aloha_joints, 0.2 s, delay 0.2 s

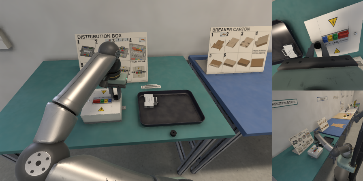R joints -81 69 -109 103 -116 -103 164, 450 208 99, -1 0 -100, 20 98 0, 23. Torso joints 382. Base. Camera 15 144 547, 72 -5 -69, -8 -100 0
[-1.421, 1.202, -1.899, 1.797, -2.017, -1.792, 2.860, 0.21, 0.382, 0.000, 0.000, 0.000]

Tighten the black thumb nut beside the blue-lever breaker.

[-1.420, 1.205, -1.900, 1.796, -2.015, -1.795, 2.892, 0.14, 0.382, 0.000, 0.000, 0.000]
